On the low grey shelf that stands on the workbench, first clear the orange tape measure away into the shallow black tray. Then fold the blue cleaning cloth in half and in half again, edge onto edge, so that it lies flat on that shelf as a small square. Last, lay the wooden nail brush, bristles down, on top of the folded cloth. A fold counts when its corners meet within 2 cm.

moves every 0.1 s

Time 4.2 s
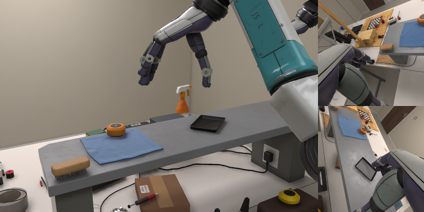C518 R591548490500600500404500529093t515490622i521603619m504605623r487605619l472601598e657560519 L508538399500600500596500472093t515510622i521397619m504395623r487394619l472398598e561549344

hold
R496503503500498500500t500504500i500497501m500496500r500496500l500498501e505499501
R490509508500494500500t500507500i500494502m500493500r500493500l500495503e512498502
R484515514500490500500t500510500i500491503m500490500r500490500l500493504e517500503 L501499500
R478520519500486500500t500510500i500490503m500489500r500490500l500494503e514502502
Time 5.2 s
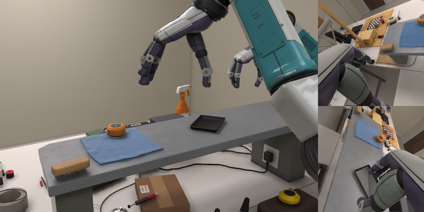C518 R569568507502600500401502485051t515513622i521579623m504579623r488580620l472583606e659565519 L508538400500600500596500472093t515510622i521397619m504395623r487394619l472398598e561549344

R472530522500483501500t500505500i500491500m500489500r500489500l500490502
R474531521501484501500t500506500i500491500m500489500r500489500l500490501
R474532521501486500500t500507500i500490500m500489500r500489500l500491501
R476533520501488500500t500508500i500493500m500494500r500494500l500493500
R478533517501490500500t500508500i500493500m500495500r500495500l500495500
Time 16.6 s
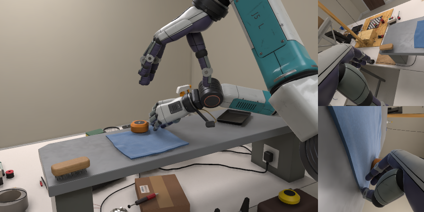C518 R500603507464566567411497455014t515533622i521562622m504562623r488563620l472564608e617583493 L508538399500600500596500472093t515510622i521397619m504395623r487394619l472398598e561549344

R504503502
Ri501498500
R501503501
hold
hold
hold
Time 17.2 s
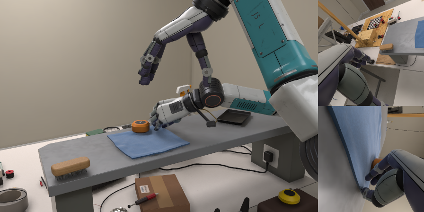C518 R500603507465566566411497455014t515533622i521562623m504562623r488563620l472564608e618583494 L508538399500600500596500472093t515510622i521397619m504395623r487394619l472398598e561549344

R504503502
R511503505
R519503508
R526503510
R530503511
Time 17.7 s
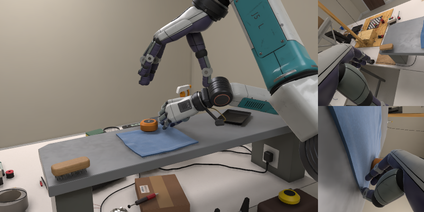C518 R509603510464566567411497455014t515533622i521562623m504562623r488563620l472564608e624585499 L508538399500600500596500471093t515510622i521397619m504395623r487394619l472398598e561549344

R532503512
R533503512
R532503512
R528503511
R523503509
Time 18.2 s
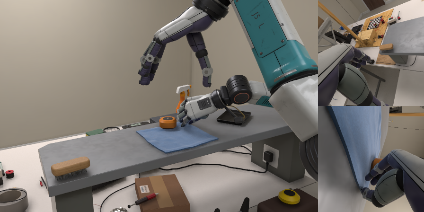C518 R525603516464566567411497455014t515533622i521562623m504562623r488563620l472564608e640586508 L508538399500600500596500471093t515510622i521397619m504395623r487394619l472398598e561549344

R516503506
hold
R502496501i500499500
R501483500
R501473500
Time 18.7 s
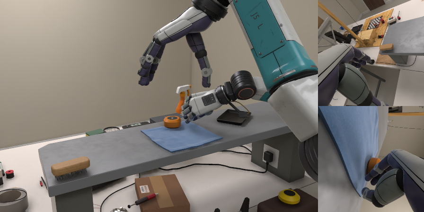C518 R527598517465566567411498455014t515533622i521561622m504562623r488563620l472564608e643584510 L508538400500600500596500472093t515510622i521397619m504395623r487394619l472398598e561549344

R501471500i500501500
R501479499
R500490499
R500497500
hold
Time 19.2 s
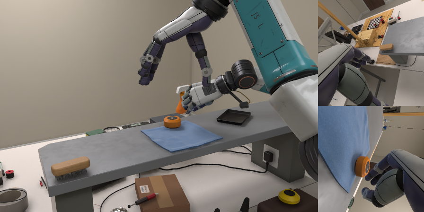C518 R528591517465566567411498455014t515533622i521562623m504562623r488563620l472564608e642581511 L508538400500600500596500472093t515510622i521397619m504395623r487394619l472398598e561549344

hold
R497499499496502499500t500497500i500503500m500504500r500503500l500503500
R494498499492504498500t500494500i500507500m500507500r500506500l500507500
R491496498489505496500t500491500i500510500m500510500r500508499l500510500
R489496498486507495500t500489500i500511500m500511500r500509500l501510499
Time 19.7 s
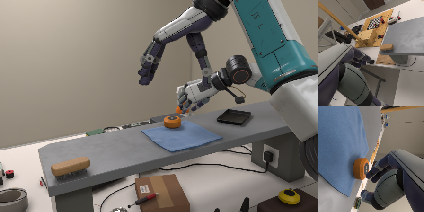C518 R525590516472576559408497461029t515526622i521570623m504570623r488569619l472572608e637580509 L508538400500600500596500472093t515510622i521397619m504395623r487394619l472398598e561549344

R488495497484507495500t500489500i500511500m500511500r500511500l500511499e477488491
R488495497484507495500t500488500i500511500m500511500r500512500l500510498e478488490
R488495498484508495500t500488500i500511500m500511500r500512500l500510498
R488496498483508495500t500488500i500510500m500511500r500512500l500510497
R487496498483507495500t500489500i500511499m500511500r500511500l500508497
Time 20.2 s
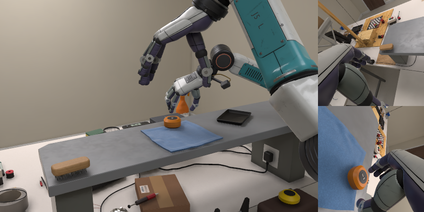C518 R518589514488593535403496476064t515508622i521587623m504588623r487588620l472588605e624574502 L508538399500600500596500472093t515510622i521397619m504395623r487394619l472398598e561549344

R488496499484507495500t500489500i500511498m500511500r500511500l500508497
R489496499485507496500t500490500i500510498m500510500r500510500l500508497
R490496499487507496500
R492497499490505497500
R495498499493503498500
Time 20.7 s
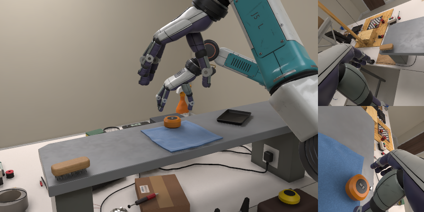C518 R513588513498599511401500488087t515496622i522598621m504599623r487599620l472597601e613566494 L508538399500600500596500472093t515510622i521397619m504395623r487394619l472398598e561549344

hold
R500499500
hold
hold
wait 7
R498508501
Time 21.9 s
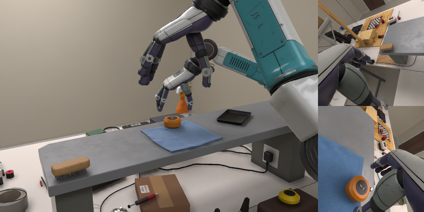C518 R513588513499599510401500489088t515496622i522598621m504599623r487600620l472597601e611564493 L508538399500600500596500472093t515510622i521397619m504395623r487394619l472398598e561549344

R496516501
R496521501
R497520500
R499518500
R500515500
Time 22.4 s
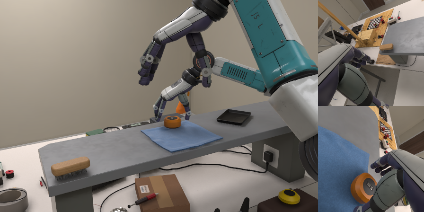C518 R511598513499600510401500489088t515496622i522598621m504599623r487600620l472597601e611568491 L508538399500600500596500472093t515510622i521397619m504395623r487394619l472398598e561549344

R501508500
hold
R501499500
hold
Ri500498501m500499500r500499500l500499501
Rt500503500i500495501m500496500r500496500l500496502
hold
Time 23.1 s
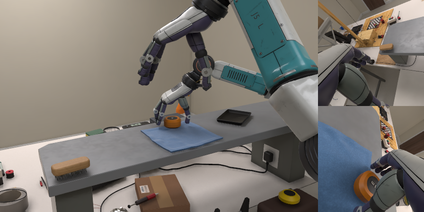C518 R511600513499599510401500489085t515497622i521596621m504598623r487598620l472596602e611570491 L508538399500600500596500472093t515510622i521397619m504395623r487394619l472398598e561549344

Rt500503500m500495500r500496500l500496502
Rt500503500i500498501m500495500r500496500l500496502
Rt500503500i500495501m500495500l500496502
Rt500503500i500492501m500495500r500496500l500496501
Rt500504500i500491501m500495500r500496500l500496501
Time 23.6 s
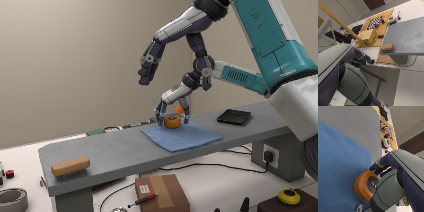C518 R511600513499599510401500489073t515501622i521589623m504590623r488592620l472589604e611570491 L508538399500600500596500472093t515510622i521397619m504395623r487394619l472398598e561549344

Ri500493501m500495500
Rt500504500i500494500m500495500r500496500l500501500
Rt500504500i500497500m500495500r500496500
Rt500504500i500500499m500495500l500501500
Rt500505500i500498500m500495500r500496500l500497501
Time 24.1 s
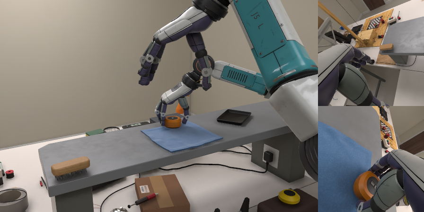C518 R511600513499599510401500489059t515507622i521581623m504583623r488586620l472588605e611570491 L508538399500600500596500472093t515510622i521397619m504395623r487394619l472398598e561549344

Rt500505500i500496500m500495500r500496500l500496501
Rt500505500i500494500m500499500r500496500l500496501
Rt500501500i499500500r500495500l501496501
Rt500507499i499498500m500497499r500493500l501494501
Rt501514498i499495500m500495499r500493500l500493502
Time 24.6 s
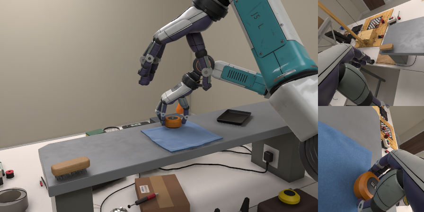C518 R511600513499599510401500489056t515510622i521580623m504581623r488579620l473582606e611570491 L508538399500600500596500472093t515510622i521397619m504395623r487394619l472398598e561549344

Rt501518497i500491499m500494499l500495501
R500500500i500490499m500493498
Rt500516497i500489499m500491498r500498500l500498500
hold
Rm501491499r500496499
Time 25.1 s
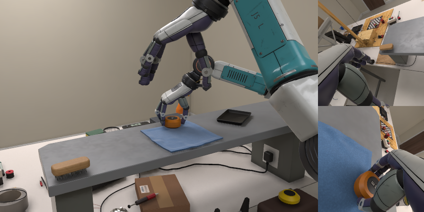C518 R511600513499599510401500489053t516513622i521580623m503581623r487575620l472575607e611570491 L508538399500600500596500472093t515510622i521397619m504395623r487394619l472398598e561549344

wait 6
Rt499516497r500498500
R501498500
R504488501
R508477503
R517469505500499500500
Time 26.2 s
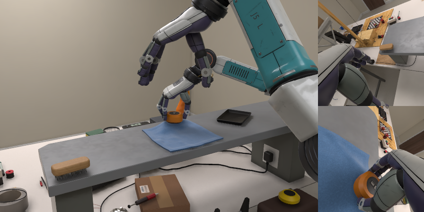C518 R513594514499599510401500488053t515512623i521579623m504581623r487574620l472575607e612568493 L508538399500600500596500472093t515510622i521397619m504395623r487394619l472398598e561549344

R526469507500497500500
R536478512500494500500
R544490515500491500500
R548497515499490500500e539510528
R549499515499490500500t498516497r501499500
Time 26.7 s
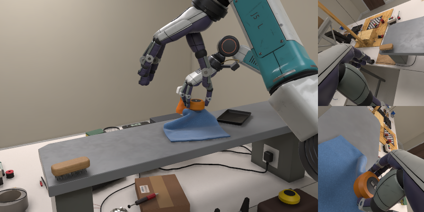C518 R535586521497599510403499475053t515512623i521579623m504581623r487574620l472575607e628571506 L508538400500600500596500471093t515510622i521397619m504395623r487394619l472398598e561549344

R548499515500491500500
R548499515500491499500
R548500515499490499500
R547500515499490499500
R544502514500491500500
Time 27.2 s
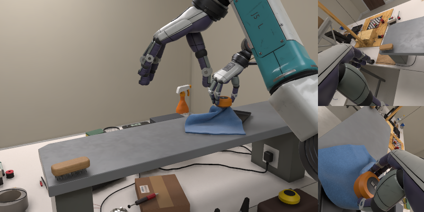C518 R560586529495599509409500458053t514512623i522579623m504581623r487574620l472575607e650574515 L508538400500600500596500471093t515510622i521397619m504395623r487394619l472398598e561549344

R540505512500492500500
R529510508499495499500
R517513505
R508509502
Rt502519496i499488499m500490499r500496499l500498501
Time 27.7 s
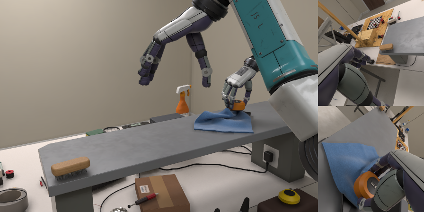C518 R571591532495600508412500453053t514512623i522579623m504581623r487574620l472575607e663575518 L508538400500600500596500472093t515510622i521397619m504395623r487394619l472398598e561549344

hold
hold
hold
R498505508
R496511516
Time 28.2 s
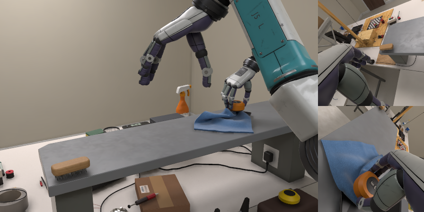C518 R571593535495600508412500453052t516512623i521579623m504581624r487573619l472573608e662575518 L508538399500600500596500472093t515510622i521397619m504395623r487394619l472398598e561549344

R495514519
R496513519
R497512518
R497511516
R498508510
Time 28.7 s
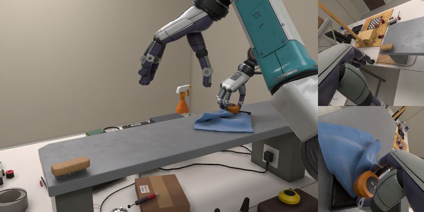C518 R568598544494600508412499453052t517513623i521579623m504581624r487572619l472573608e657576517 L508538399500600500596500472093t515510622i521397619m504395623r487394619l472398598e561549344

hold
hold
hold
hold
R500496501
R501486501
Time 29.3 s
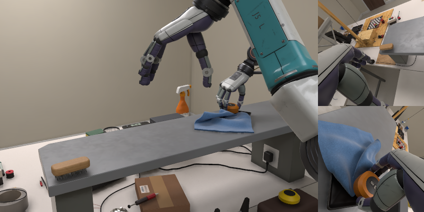C518 R568598544495600508412500453052t517513623i521579623m504581624r487573619l472573608e656576517 L508538399500600500596500472093t515510622i521397619m504395623r487394619l472398598e561549344

R500478501
R501477499
R501486498
R500495500
L500500500
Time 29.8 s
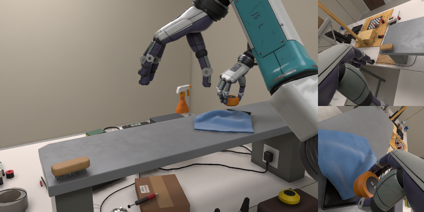C518 R568590545495600508412500453052t517513623i521579623m504581624r487573619l472573608e654573517 L508538400500600500596500472093t515510622i521397619m504395623r487394619l472398598e561549344

hold
R501499499
R501499499
L502501503500501501500t500497500i500503501m500503500r500503500l500502501
L504504510499504503500t500494500i500506502m500507500r500507500l500504502e499500496
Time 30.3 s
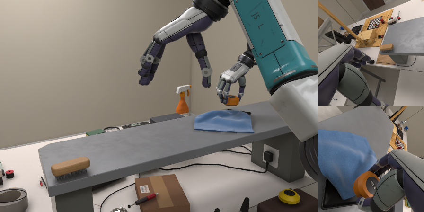C518 R568590545495600508412500453052t517513623i521579623m504581624r487573619l472573608e654573517 L508538400500600500596500471093t515509622i521397619m504396623r487395620l472399599e561549344

L506507518498508505500t500491500i500509503m500510500r500509500l500507503e500501496
L509510524498512507500t500489500i500510503m500511500r500510500l500506503
L511512530497514508500t500489500i500510502m500511500r500511500
L511514533497515508500t500489500i500510501m500511500r500511500l500503502
L512514535497516509500t500490500i500511501m500511500r500511500l501504502
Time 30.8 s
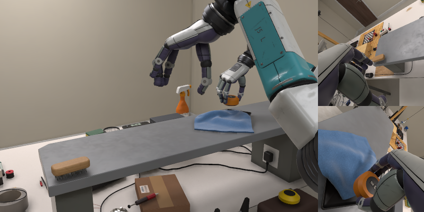C518 R568590545495600508412500453052t517513623i521579623m504581624r487573619l472573608e654573517 L512544414486599496586510450067t515494622i521412623m504412623r488411620l472407603e561553346

L512516534497516509500t500492500i500511500m500511500r500511500l501507503
L512515533497516509500t500494500i500511500m500511500r500511500l501509503
L512515533497516509500t500495500i500510500m500511500r500511500l500510503
L512514534497516509500t500495500i500504500m500505500r500505500l500510502
L512515534497516509500t500494500i500504500m500504500r500504500l500510502
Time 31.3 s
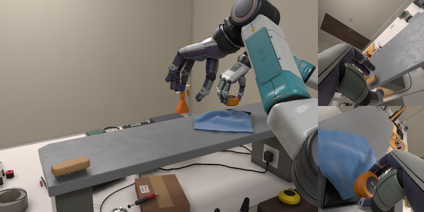C518 R568590545495600508412500453052t517513623i521579623m504581624r487573619l472573608e654573517 L518553433468595497564519426041t515483622i521427623m504428623r488427620l472420607e562560352

L512514533497516509500t500493500r500502500l500504501
L512515533497516509500t500501500i500503500l500503500
L511515532497515509500t501489497i500509499m500505499l500503500
L511515533497516509500t500498500i500501500m500501500e503507510
L512515533497516509500t500495499i500501500m500501500e503506510
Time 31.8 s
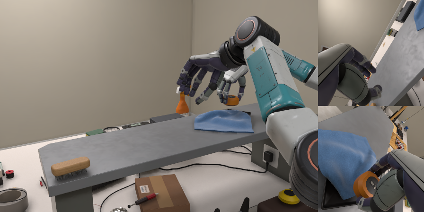C518 R568590545495600508412500453052t517513623i521579623m504581624r487573619l472573608e654573517 L523561452452588503535522409026t516474621i521434623m504432623r488429620l472427608e563565358

L512515533497516509500t499501501i500496500m500498500e504508512
L511516532497516509500e504507513
L511515532497516509500i500498500
L511515532498516510500
L511516532498516510500
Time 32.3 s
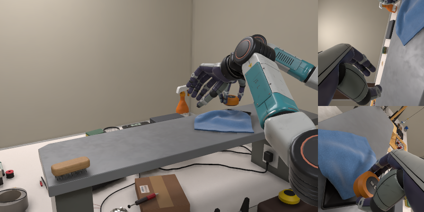C518 R568590545495600508412500453052t517513623i521579623m504581624r487573619l472573608e654573517 L529569470440578514502520402030t515475622i521430623m504430623r488429620l472428608e565568366

L511518534497515509500
L513520540497514508500e508497523
L516523545497513507500e509487525
L516523546498513507500e510480527
L514522544498512507500e513478529
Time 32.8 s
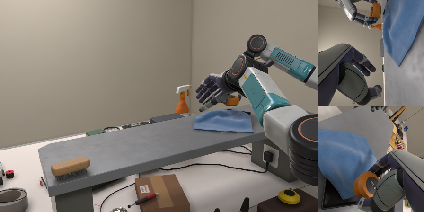C518 R568590545495600508412500453052t517513623i521579623m504581624r487573619l472573608e654573517 L536581494434570527474512404030t515475622i521430623m504430623r488429620l472428608e570564379

L512522541498511506500e517479532
L511518535499510506500e518487530
L508512526499508505500e517496525
L505508516499505503500
hold
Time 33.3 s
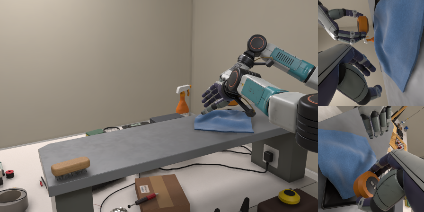C518 R568590545495600508412500453052t517513623i521579623m504581624r487573619l472573608e654573517 L540590511432564535458505409030t515475622i521430623m504430623r488429620l472428608e579559394

L501500501
hold
hold
hold
L498510502
L496520505
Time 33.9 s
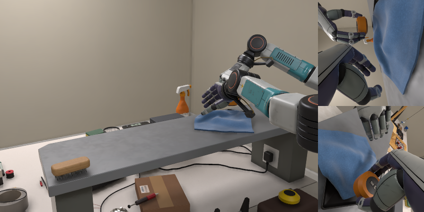C518 R568590545495600508412500453052t517513623i521579623m504581624r487573619l472573608e654573517 L540591512432564536458505410030t515475622i521430623m504430623r488429620l472428608e580560395

L497524507
L498522507
L498519503
L499514501
L500507500
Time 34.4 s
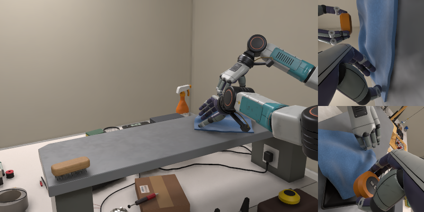C518 R568590545495600508412500453052t517513623i521579623m504581624r487573619l472573608e654573517 L539603515432564536458506410030t515475622i521430623m504430623r488429620l472428608e585567400

L501502500
hold
hold
L500503499i501498500
L499504499t501500500
L494504497
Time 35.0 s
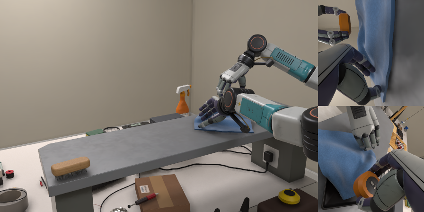C518 R568590545495600508412500453052t517513623i521579623m504581624r487573619l472573608e654573517 L539603515432564536458506410030t514475622i521431623m504430623r488429620l472428608e585567400

L488504494i501498501
L483504492500499499500
L482504490499498500500
L481504489499498500500i501502500
L481504489
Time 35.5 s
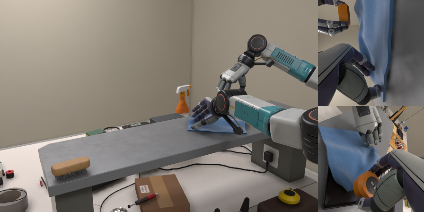C518 R568590545495600508412500453052t517513623i521579623m504581624r487573619l472573608e654573517 L531603511432564536459507409031t515474622i520427624m504430623r488429620l472428608e584568399

L481504489499498500500i502503499
L481504488i502504499
L482504487499497500500t501501500
L483504486499496500500t501502501i501504500
L484504486499496500500
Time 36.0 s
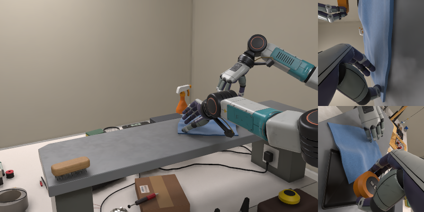C518 R568590545495600508412500453052t517513623i521579623m504581624r487573619l472573608e654573517 L523603505431564533463507408030t515475622i521429623m504430623r488429620l472428608e582568396

L485504486499495500500
L487505486499494500500i501503500
L489505486499493500500t502501500e490495490
L491505485498492500500e491494488
L492504484498491500500
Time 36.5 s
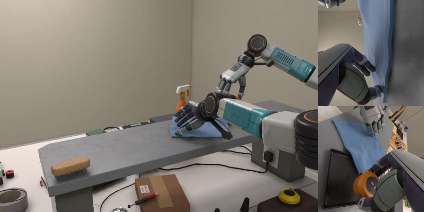C518 R568590545495600508412500453052t517513623i521579623m504581624r487573619l472573608e654573517 L517603499427564525473507404030t515475622i521430623m504430623r488429620l472428608e577566390

L494505485499491499500
L496505485499490499500
L498505486499489499500t501500500
L499505486499489500500i501503499
L501505486498489500500
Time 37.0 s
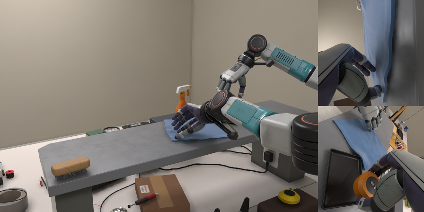C518 R568590545495600508412500453052t517513623i521579623m504581624r487573619l472573608e654573517 L516603491424564512491507401030t515475622i521430623m504430623r488429620l472428608e574566385

L502505487498489500500
L504505488499488499500
L505504488500488499500
L505504488499489500500i501501500
L505504489499489500500e500499501
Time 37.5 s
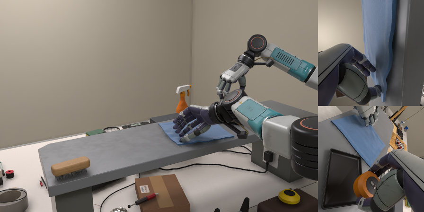C518 R568590545495600508412500453052t517513623i521579623m504581624r487573619l472573608e654573517 L518603485423564496511507401030t515475622i521431623m504430623r488429620l472428608e573567383

L506504490499489499500
L506504492499490499500t501501500
L504504495
L501504497i501502500
L500504498499499500500
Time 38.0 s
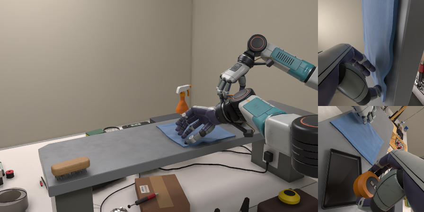C518 R568590545495600508412500453052t517513623i521579623m504581624r487573619l472573608e654573517 L520603482425564487523507403030t515475622i521430623m504430623r488429620l472428608e573566384

hold
hold
L500493498
L500482498
L499470497i500501500
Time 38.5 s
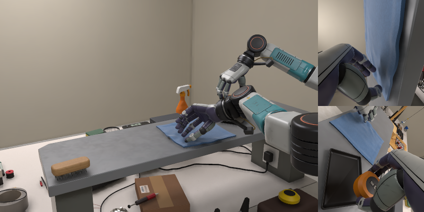C518 R568590545496600508412500453052t517513623i521579623m504581624r487573619l472573608e654573517 L520600482425564486524506403030t516475622i522432623m504430623r488429620l472428608e573564384

L499463495t499500500i499499500
L498460491
L496458486e493475487
L494456480i500499500
L493455476
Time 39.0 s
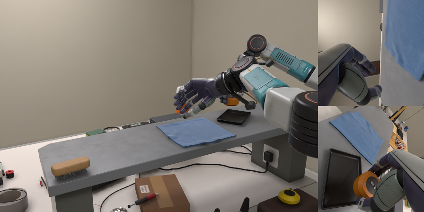C518 R568590545495600508412500453052t517513623i521579623m504581624r487573619l472573608e654573517 L518578476425564486524506403030t515475622i521430623m504430623r488429620l472428608e569553378

L492456473
R501499498501499500500 L491458471
R503501490501496500500 L489461468499500502500
R505504481500493500500 L488464465498499505500e494481472
R507505478500492500500 L487468463497498508500e495482471
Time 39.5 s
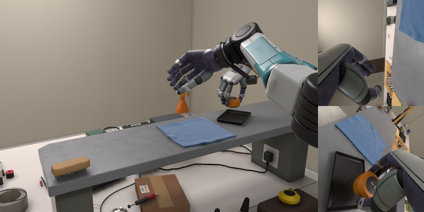C518 R569591541495599509415500448052t517513623i521579623m504581624r487573619l472573608e656574517 L513556459422561485524506403031t515475622i521430623m504430623r488429620l472428608e565542363

R507506478500492500500 L486472461496498510500e496484468
R505507483500494500500e511503502 L485476460495499511500e496489466
R503509490499496500500 L484478458495499512500
R501510495 L484479457495498512500
R501511498 L483480457495498512500
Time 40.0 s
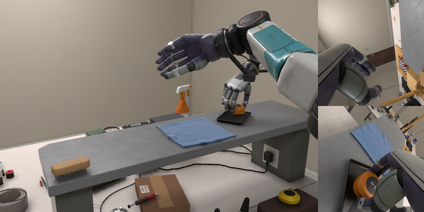C518 R571596533494600508420500440052t517513623i521579623m504581624r487573619l472573608e661576518 L504542436412542478525503403031t515475622i521430623m504430623r488429620l472428608e563537344

R501511499 L483481457495498512500
R501510499 L483481457496498512500e503495465
R500506500 L485482461496499511500
L487484465496499510500
L489489474497499507500
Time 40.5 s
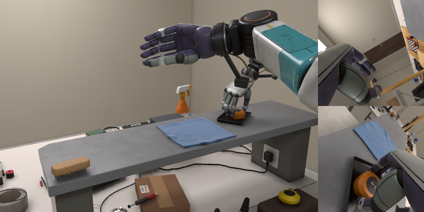C518 R571600533494600508420500440052t517513623i521579623m504581624r487573619l472573608e662578517 L495531414406520473527500404031t515475622i521430623m504430623r488429620l472428608e565535326

L492492483498499505500
L497495491
hold
L500499500
hold
